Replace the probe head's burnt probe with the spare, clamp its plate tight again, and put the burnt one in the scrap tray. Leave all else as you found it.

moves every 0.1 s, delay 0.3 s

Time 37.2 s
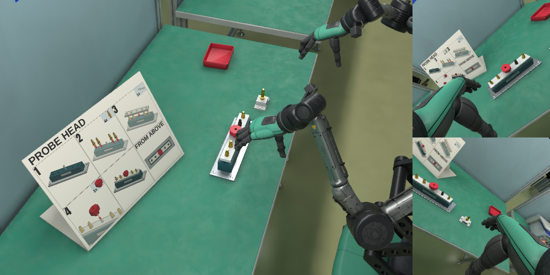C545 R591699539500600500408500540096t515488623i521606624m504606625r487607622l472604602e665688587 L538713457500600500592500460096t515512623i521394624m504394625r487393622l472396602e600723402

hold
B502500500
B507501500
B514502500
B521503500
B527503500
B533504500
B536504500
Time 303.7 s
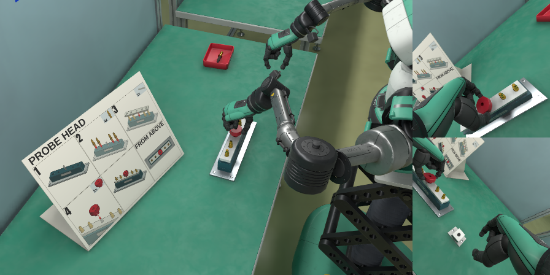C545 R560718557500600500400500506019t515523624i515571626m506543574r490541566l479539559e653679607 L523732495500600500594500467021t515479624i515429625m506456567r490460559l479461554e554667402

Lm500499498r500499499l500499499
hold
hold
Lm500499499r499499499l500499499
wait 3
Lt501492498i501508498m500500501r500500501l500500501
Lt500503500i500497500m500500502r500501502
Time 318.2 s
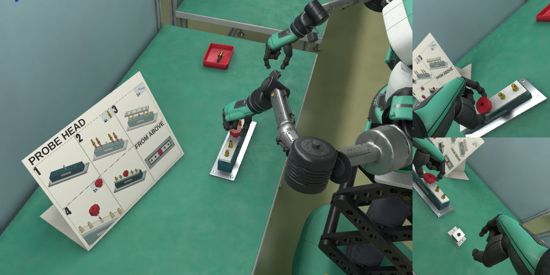C545 R560718557500600500400500506019t515523624i515571626m506543574r490541566l479539559e653679607 L524732495500600500594500467016t502475624i528433625m506455569r490459562l478459556e554668402

Lt498504500i502496500
Lt505507500i495493500
Lt514509500i486492500
Lt519507500i481493500
Lt515503500i486498500
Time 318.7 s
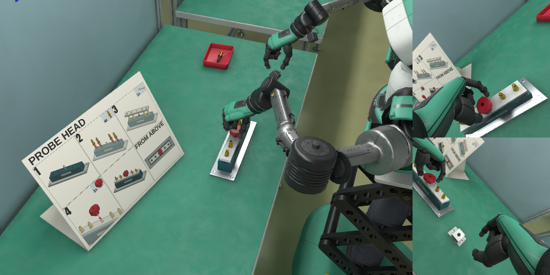C545 R560718557500600500400500506019t515523624i515571626m506543574r490541566l479539559e653679607 L523732495500600500594500467015t495474624i535433625m506455569r490459562l478459556e554668402

Lt508496499i494505499
Lt503488498i500513498
Lt501485498i502515498
Lt497486498i502514498
Li503514497
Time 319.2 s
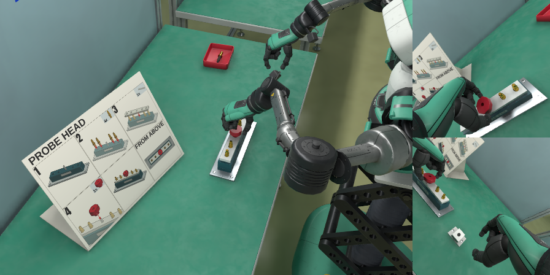C545 R560718557500600500400500506019t515523624i515571626m506543574r490541566l479539559e653679607 L523732495500600500594500467024t516480624i514428625m506455569r490459562l478459556e554668402

Lt496486497i504514497
Lt495485497i505515496
Lt495484497i506515496
Lt495483498i505516497
Lt496482498i504516496
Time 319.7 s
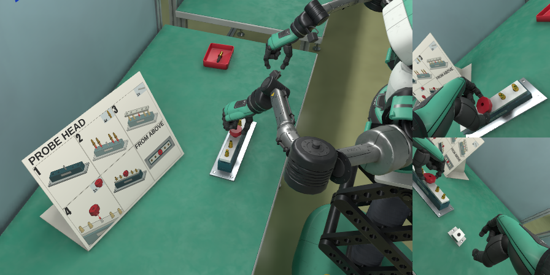C545 R560718557500600500400500506019t515523624i515571626m506543574r490541566l479539559e653679607 L523732495500600500594500467022t513479624i516429625m506455569r490459562l478459556e554668402

Lt498482498i502517496
Lt501482498
Lt496498500i503502500
Lt496502500i504498500
Lt496503500i503497500
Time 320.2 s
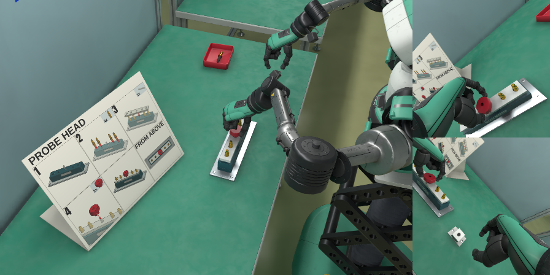C545 R560718557500600500400500506019t515523624i515571626m506543574r490541566l479539559e653679607 L524732495500600500594500467014t500473624i530434625m506455569r490459562l478459556e554668402

Lt502506500i498495500
Lt511508500i489492500
Lt519508500i483492500
Lt518505500i484495500
Lt511499500i491502500
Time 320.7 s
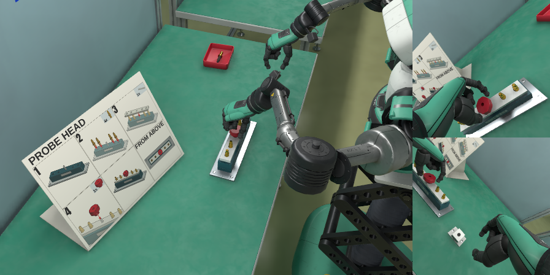C545 R560718557500600500400500506019t515523624i515571626m506543574r490541566l479539559e653679607 L523732495500600500594500467017t495475624i534432625m506455569r490459562l478459556e554668402

Lt504491499i497510499
Lt501485498i501515498
Lt497486497i502515497
hold
Lt496487497i503514497
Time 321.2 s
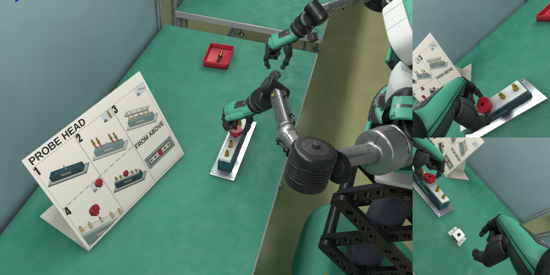C545 R560718557500600500400500506019t515523624i515571626m506543574r490541566l479539559e653679607 L523732495500600500594500467023t517479624i514429625m506455569r490459562l478459556e554668402

Lt495486497i505514496
Lt494485497i506515496
Lt494484497i506516496
Lt495482498i505516497
Lt497481498i503517496
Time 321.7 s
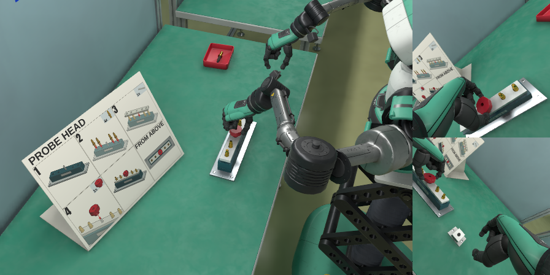C545 R560718557500600500400500506019t515523624i515571626m506543574r490541566l479539559e653679607 L523732495500600500594500467021t510478624i520430625m506455569r490459562l478459556e554668402

Lt499482498
Lt496497500i504503500
Lt496500500i504500500
Lt496502500i504498500
Lt500504500i500496500
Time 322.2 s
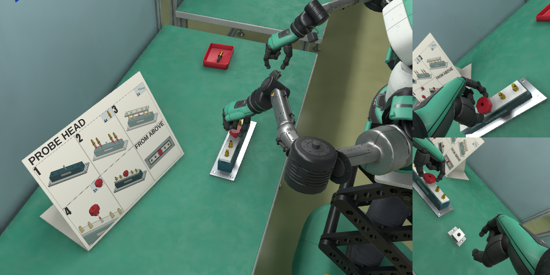C545 R560718557500600500400500506019t515523624i515571626m506543574r490541566l479539559e653679607 L524732495500600500594500467012t499472624i531435625m506455569r490459562l478459556e554668402

Lt507507500i492493500
Lt516509500i485492500
Lt519507500i482494500
Lt514502500i488499500
Lt507494499i495507499
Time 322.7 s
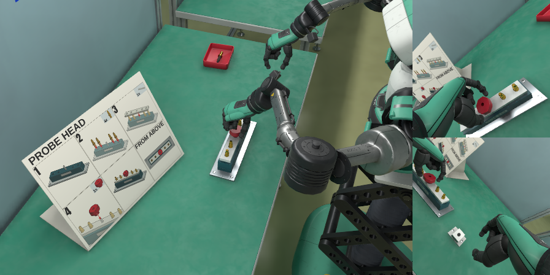C545 R560718557500600500400500506019t515523624i515571626m506543574r490541566l479539559e653679607 L523732495500600500594500467021t500478624i529429625m506455569r490459562l478459556e554668402

Lt502487498i500514498
Lt501485498i502515498
L500500500t497487498
Lt496487498i503514497
Lt495486497i504514496
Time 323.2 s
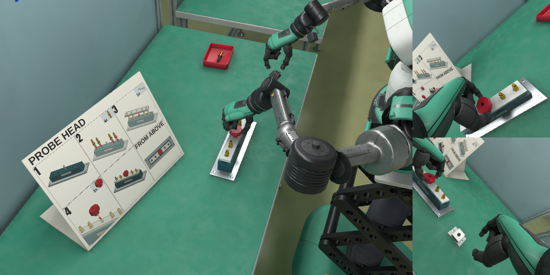C545 R560718557500600500400500506019t515523624i515571626m506543574r490541566l479539559e653679607 L523732495500600500594500467022t517479624i514429625m506455569r490459562l478459556e554668402

Lt494485497i505514496
Lt494484497i506515496
Lt495483498i506515497
Lt496482498i504516496
Lt498482498i501516496
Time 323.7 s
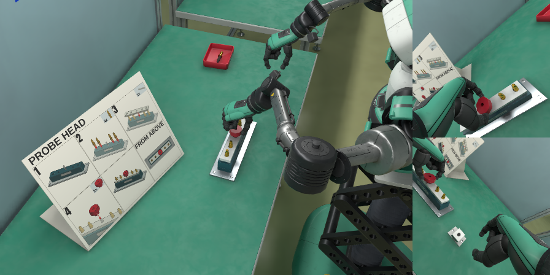C545 R560718557500600500400500506019t515523624i515571626m506543574r490541566l479539559e653679607 L523732495500600500594500467020t509478624i521431625m506455569r490459562l478459556e554668402

Lt501483498i499516496
Lt496499500i504501500
Lt495502500i504497500
Lt497504500i502496500
Lt504506500i496493500
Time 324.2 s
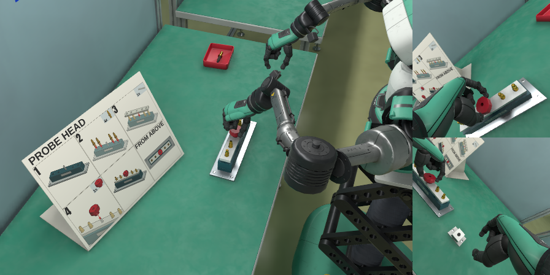C545 R560718557500600500400500506019t515523624i515571626m506543574r490541566l479539559e653679607 L524732495500600500594500467011t498472624i532437625m506455569r490459562l478459556e554668402

Lt513509500i488492500
Lt519508500i482493500
Lt517504500i485497500
Lt510497500i492503500
Lt504489499i499511499
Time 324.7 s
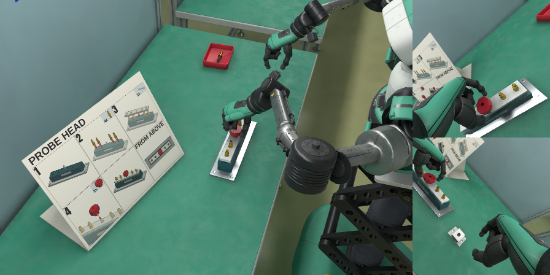C545 R560718557500600500400500506019t515523624i515571626m506543574r490541566l479539559e653679607 L523732495500600500594500467024t504480624i526427625m506455569r490459562l478459556e554668402

Lt501485498i502515498
Lt497486497i502514497
Lt496487497i502514497
Lt495486497i503514497
Lt495485497i505514496
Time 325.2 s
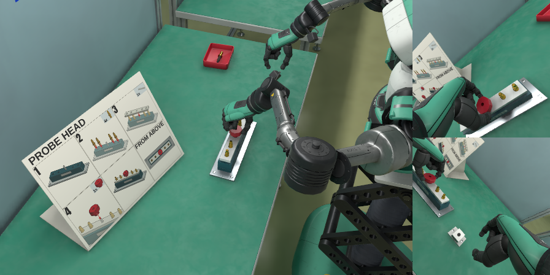C545 R560718557500600500400500506019t515523624i515571626m506543574r490541566l479539559e653679607 L523732495500600500594500467022t517479624i515429625m506455569r490459562l478459556e554668402

Lt494484497i506515496
Lt495483497i506516496
Lt496482498i504516497
Lt498482498i502516496
Lt500482498i500516496
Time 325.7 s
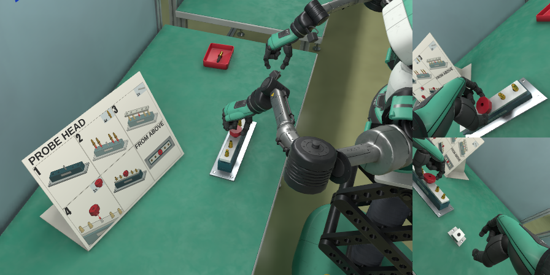C545 R560718557500600500400500506019t515523624i515571626m506543574r490541566l479539559e653679607 L523732495500600500594500467019t507477624i524431625m506455569r490459562l478459556e554668402

Lt496497500i504503500
Lt495501500i504499500
Lt496502500i503497500
Lt501504500i499495500
Lt509508500i491492500
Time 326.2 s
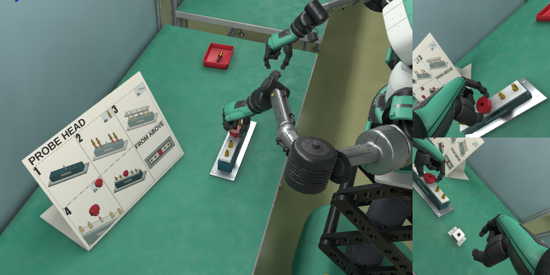C545 R560718557500600500400500506019t515523624i515571626m506543574r490541566l479539559e653679607 L523732495500600500594500467013t498473624i533436625m506455569r490459562l478459556e554668402

Lt517509500i483492500
Lt518506500i482495500
Lt512500500i489501500
Lt506492499i497508499
Lt502486498i501514498
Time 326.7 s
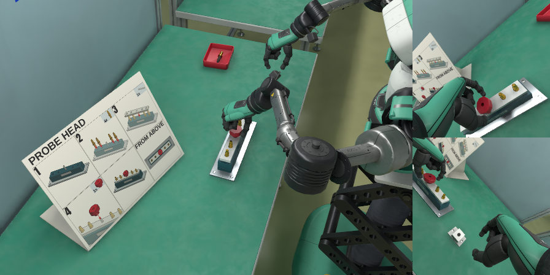C545 R560718557500600500400500506019t515523624i515571626m506543574r490541566l479539559e653679607 L523732495500600500594500467026t509482624i521426625m506455569r490459562l478459556e554668402

Lt501485497i502515497
Lt497486497
Lt496486497i503514497
Lt495486497i504514497
Lt494485498i506515497
Lt494484497i506515496
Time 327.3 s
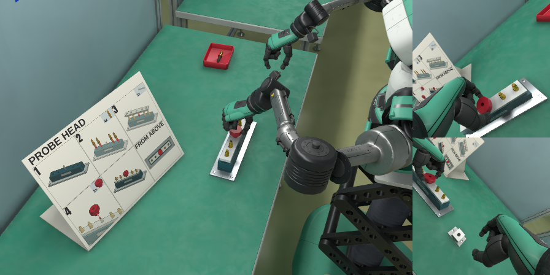C545 R560718557500600500400500506019t515523624i515571626m506543574r490541566l479539559e653679607 L523732495500600500594500467021t516479624i515429625m506455569r490459562l478459556e554668402

Lt495482497i505516496
Lt497481498i504517496
Lt499481498
Li498516496
Lt496499500i503501500
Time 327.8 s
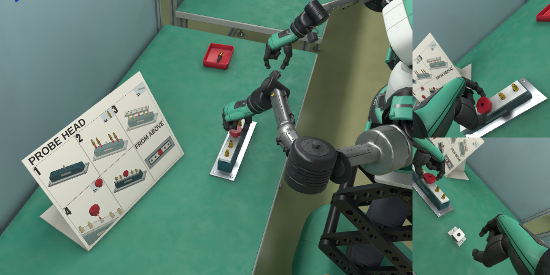C545 R560718557500600500400500506019t515523624i515571626m506543574r490541566l479539559e653679607 L523732495500600500594500467019t505477624i525431625m506455569r490459562l478459556e554668402

Lt495502500i504498500
Lt498504500i502496500
Lt506507500i495493500
Lt515509500i486492500
Lt519507500i481493500
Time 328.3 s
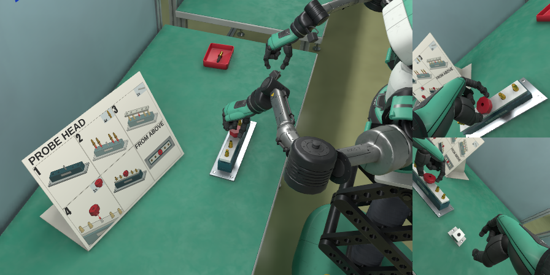C545 R560718557500600500400500506019t515523624i515571626m506543574r490541566l479539559e653679607 L523732495500600500594500467013t496473624i534435625m506455569r490459562l478459556e554668402

Lt515503500i486498500
Lt508496499i494505499
Lt503488498i500513498
Lt501485498i502515498
Lt497487498i502514498
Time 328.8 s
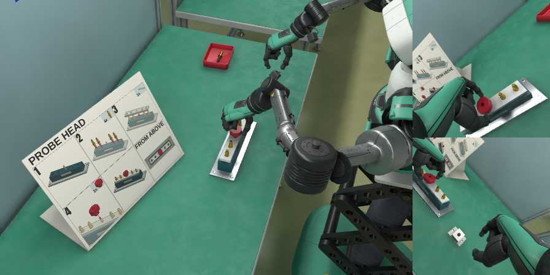C545 R560718557500600500400500506019t515523624i515571626m506543574r490541566l479539559e653679607 L523732495500600500594500467027t516482624i515425625m506455569r490459562l478459556e554668402

Lt496487498
Lt495486498i504514497
Lt495485497i506514496
Lt494484497i506515496
Lt495483497i505515496
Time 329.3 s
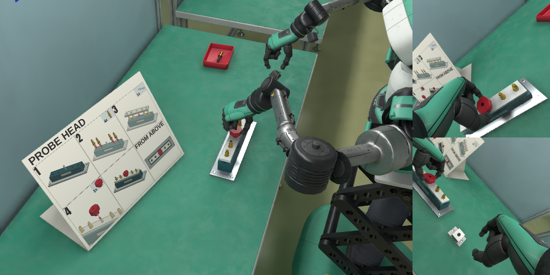C545 R560718557500600500400500506019t515523624i515571626m506543574r490541566l479539559e653679607 L523732495500600500594500467021t515478624i515430626m506455569r490459562l478459556e554668402

Lt496482498i503516497
L500500499t498482498i502516496
Lt500482498i500516496
Lt496498500i504502500
Lt495502500i504498500
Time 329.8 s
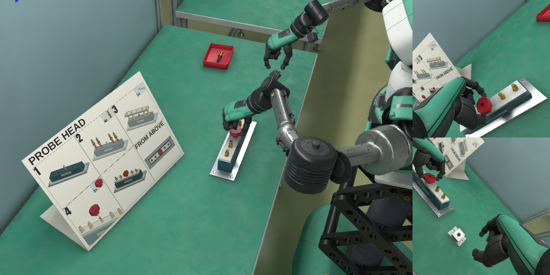C545 R560718557500600500400500506019t515523624i515571626m506543574r490541566l479539559e653679607 L524732495500600500594500467017t503475624i527433625m506455569r490459562l478459556e554668402

Lt496503500i503497500
Lt502506500i498494500
Lt511508500i489492500
Lt518508500i482492500
Lt518505500i483495500
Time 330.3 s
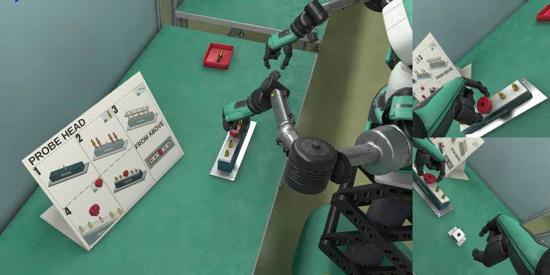C545 R560718557500600500400500506019t515523624i515571626m506543574r490541566l479539559e653679607 L523732494500600500594500467014t495474624i535434625m506455569r490459562l478459556e554668402

Lt511499500i491502500
Lt505491499i498510499
Lt501485498i501516498
Lt497486497i502515497
hold
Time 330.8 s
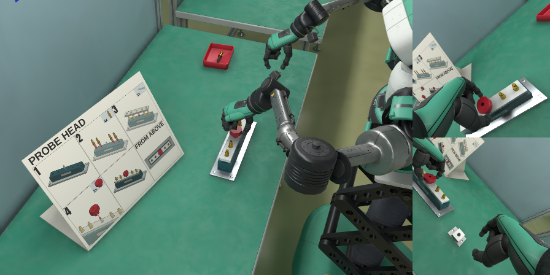C545 R560718557500600500400500506019t515523624i515571626m506543574r490541566l479539559e653679607 L523732494500600500594500467027t516482624i514425626m506455569r490459562l478459556e554668402

Lt496486497i504514497
L500500500t496486497i505514496
Lt495484497i506515496
Lt495483497i506516496
Lt495482498i504516497
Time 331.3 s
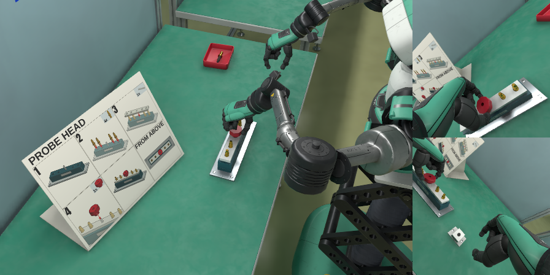C545 R560718557500600500400500506019t515523624i515571626m506543574r490541566l479539559e653679607 L523732495500600500594500467022t514479624i515429626m506455569r490459562l478459556e554668402

Lt497482498i502517496
Lt499482498i500516496
Lt495496500i504503500
Lt495499500i504500500
Lt494501500i504498500
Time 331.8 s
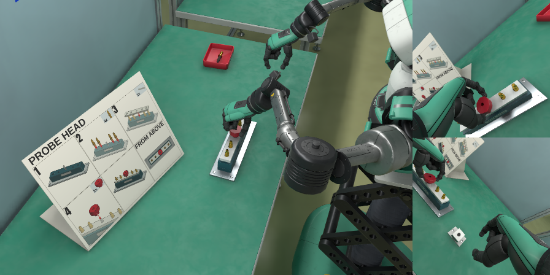C545 R560718557500600500400500506019t515523624i515571626m506543574r490541566l479539559e653679607 L523732495500600500594500467015t501474624i529434626m506455569r490459562l478459556e554668402

Lt499503500i500497500
Lt508507500i493493500
Lt517509500i485492500
Lt519507499i482494499
Lt514502499i488499499
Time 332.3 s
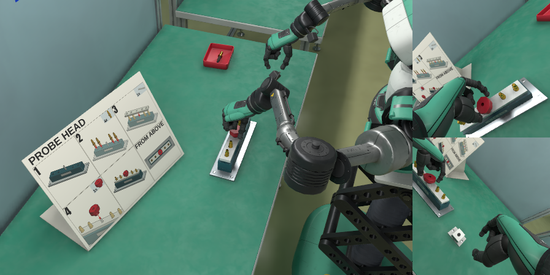C545 R560718557500600500400500506019t515523624i515571626m506543574r490541566l479539559e653679607 L523732495500600500594500467016t494474624i534433626m506455569r490459562l478459556e554668402

Lt506494499i495507499
Lt502487498i500513499
Lt501485498i502515498
Lt497487498
Lt496487497i503513497
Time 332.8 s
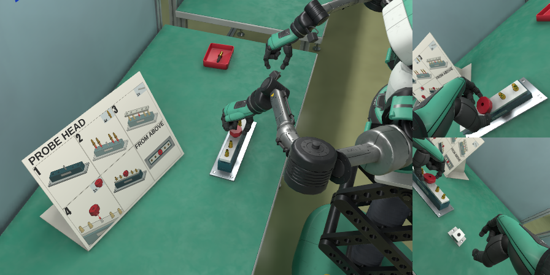C545 R560718557500600500400500506019t515523624i515571626m506543574r490541566l479539559e653679607 L523732495500600500594500467024t517480624i514427625m506455569r490459562l478459556e554668402

Lt495486497i504514497
Lt494485497i506514496
Lt493484497i506515496
Lt493483497i506516496
Lt493482498i504516497
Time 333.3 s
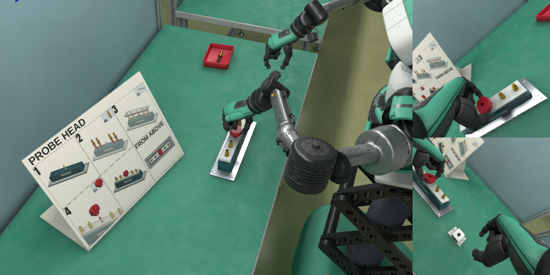C545 R560718557500600500400500506019t515523624i515571626m506543574r490541566l479539559e653679607 L523732495500600500594500467021t515478624i517430626m506455569r490459562l478459556e554668402

Lt495481498i502517497
Lt497481498
Lt492496499i504502499
Lt491499499i504498500
Lt494501499i503497500
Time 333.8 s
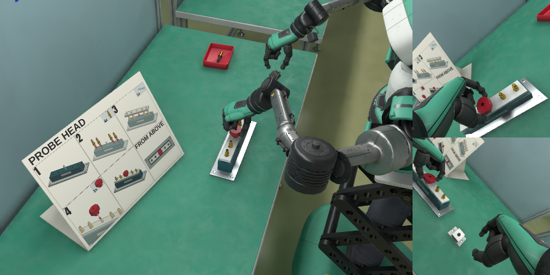C545 R560718557500600500400500506019t515523624i515571626m506543574r490541566l479539559e653679607 L524732495500600500594500467016t504475625i530435626m506455569r490459562l478459556e554668402

Lt503505499i497494500
Lt513508500i488492500
Lt519508500i482492500
Lt517504500i485497500
Lt509497499i492503499
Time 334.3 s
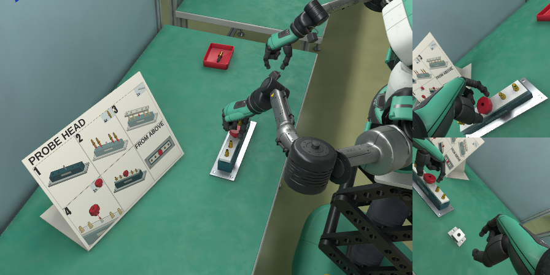C545 R560718557500600500400500506019t515523624i515571626m506543574r490541566l479539559e653679607 L523732494500600500594500467017t496475624i533432626m506455569r490459562l478459556e554668402

Lt503490498i498511498
Lt501485498i502515498
Lt497486498i502514498
hold
Lt495486497i503514497
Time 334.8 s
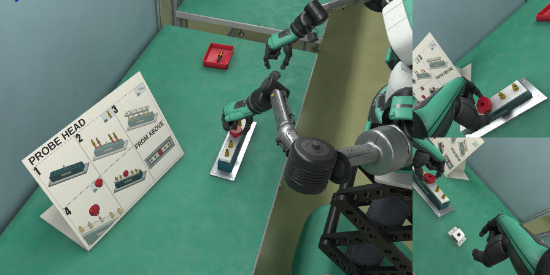C545 R560718557500600500400500506019t515523624i515571626m506543574r490541566l479539559e653679607 L523732495500600500594500467022t517479624i514429625m506455569r490459562l478459556e554668402

Lt494486497i505514496
Lt493484497i507515496
Lt491483497i507516496
Lt491482497i506517496
Lt492481497i503517496
Lt493480498i500516497
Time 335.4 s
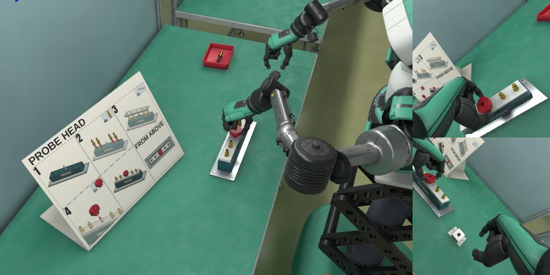C545 R560718557500600500400500506019t515523624i515571626m506543574r490541566l479539559e653679607 L523732494500600500595500467021t514478624i519430625m506455569r490459562l478459556e554668402

Lt488494499i504502500
Lt487497498i505497500
Lt491499498i505496500
L499500499t499503499i499495500
Lt509508500i491492500
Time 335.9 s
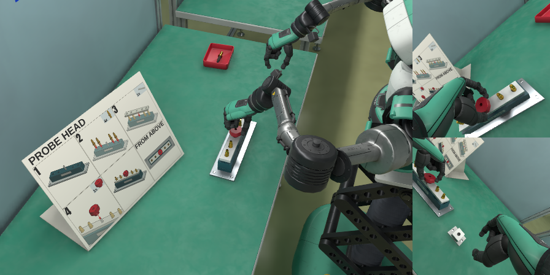C545 R560718558500600500400500506019t515523624i515571626m506543574r490541566l479539559e653679607 L524732495500600500594500467014t500475625i532436625m506455569r490459562l478459556e554668402

Lt517509500i483492500
Lt519506500i483495500
Lt512500500i489501500
Lt505492499i496508499
Lt502486498i501514498
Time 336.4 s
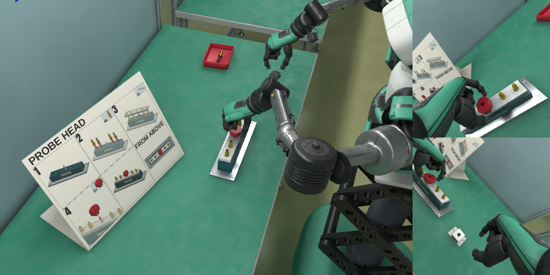C545 R560718557500600500400500506019t515523624i515571626m506543574r490541566l479539559e653679607 L523732495500600500594500467026t509481624i521426625m506455569r490459562l478459556e554668402

Lt501485497i502515497
Lt497487497
Lt496487497i503513497
Lt495486497i505514497
Lt493485498i506515497
Lt492484498i506515497
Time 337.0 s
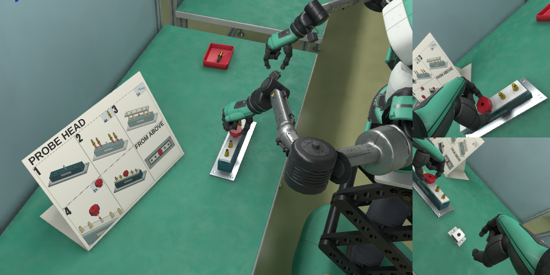C545 R560718557500600500400500506019t515523624i515571626m506543574r490541566l479539559e653679607 L523732495500600500594500467021t516478624i515430625m506455569r490459562l478459556e554668402

Lt491483497i506517496
Lt492481497i504517496
Lt493481497i502516496
Lt493481497i498515496
Lt486497498i504498500
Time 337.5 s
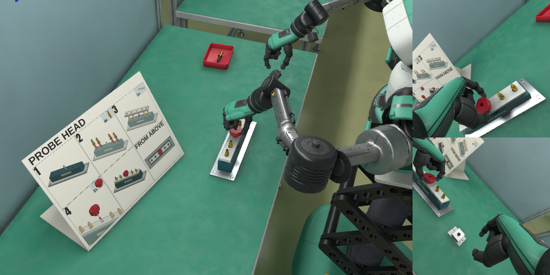C545 R560718558500600500400500506019t515523624i515571626m506543574r490541566l479539559e653679607 L524732495500600500594500467018t511477625i526433626m506455569r490459562l478459556e554668402

Lt485499498i505495501
Lt491500498i503494500
L499499499t504506499i495493500
Lt514508500i486492500
Lt519507500i482494500
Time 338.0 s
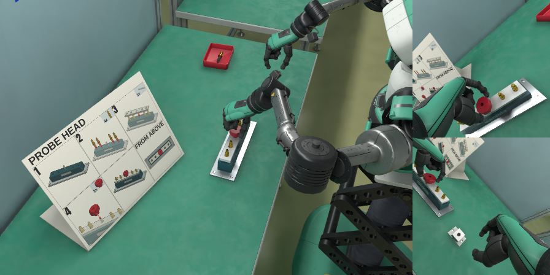C545 R560718557500600500400500506019t515523624i515571626m506543574r490541566l479539559e653679607 L523732495500600500594500467015t496474624i534434625m506455569r490459562l478459556e554668402

Lt515503500i486498500
Lt508496499i494505499
Lt503488498i500512498
Lt501485498i502515498
Lt497486498i502513498
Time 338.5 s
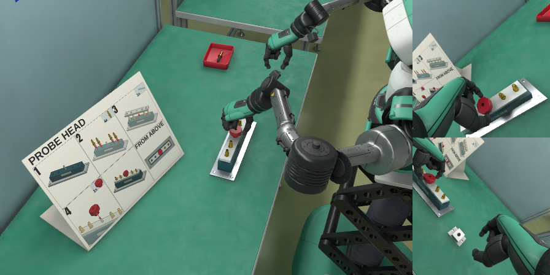C545 R560718557500600500400500506019t515523624i515571626m506543574r490541566l479539559e653679607 L523732495500600500594500467027t516482624i515426625m506455569r490459562l478459556e554668402

Li502513498
Lt495486497i503514497
Lt494486497i505514496
Lt493484497i507515496
Lt492483497i507516496
Lt491481498i505517497
Lt492481498i502516497
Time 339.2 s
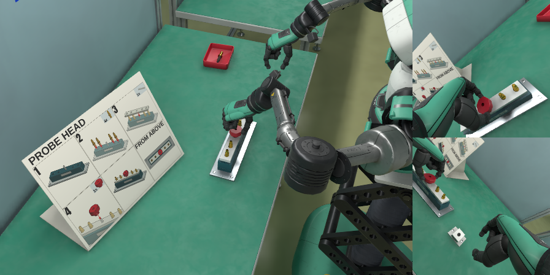C545 R560718557500600500400500506019t515523624i515571626m506543574r490541566l479539559e653679607 L523732495500600500594500467021t515478624i517430625m506455569r490459562l478459556e554668402

Lt493481497i500515496
Lt487495498i504501500
Lt486498498i505496500
Lt489499498i504495500
Lt500504499i498494500
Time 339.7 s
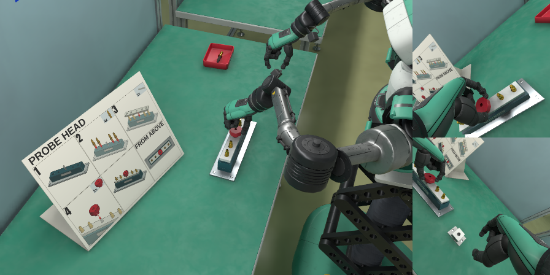C545 R560718558500600500400500506019t515523624i515571626m506543574r490541566l479539559e653679607 L524732496500600500594500467015t509476626i530437625m506455569r490459562l478459556e554667403

L501499500t510508500i489492500
Lt518508500i483492500
Lt518505500i484495500
Lt511499499i490502500
Lt504491498i497510499
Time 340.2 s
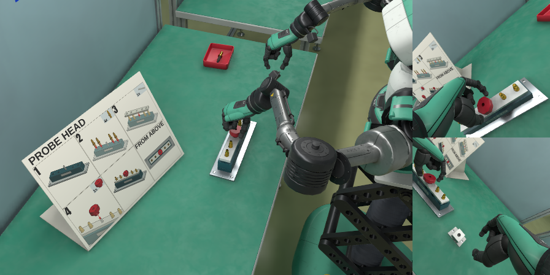C545 R560718557500600500400500506019t515523624i515571626m506543574r490541566l479539559e653679607 L523732494500600500594500467021t500478624i530429625m506455569r490459562l478459556e554668402

Lt501485498i501515498
Lt497486498i502514498
hold
Lt496487498i504514497
Lt495486497i505514496
